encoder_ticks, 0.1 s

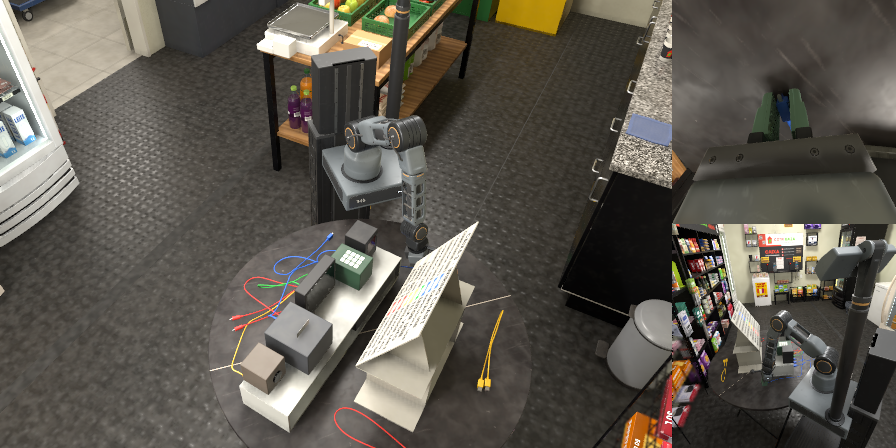R joints -7 49 118 82 11 53, 459 86 19, 16 22 -96, 80 -60 0, 16. Torso joints 520. Base. Camera 1545 -642 1535, -66 24 -72, 33 94 1
1969,2610,3388,2978,2177,2653,16,520,0,0,2048

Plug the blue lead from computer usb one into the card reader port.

1985,2611,3414,3213,2228,2393,16,520,0,0,2048
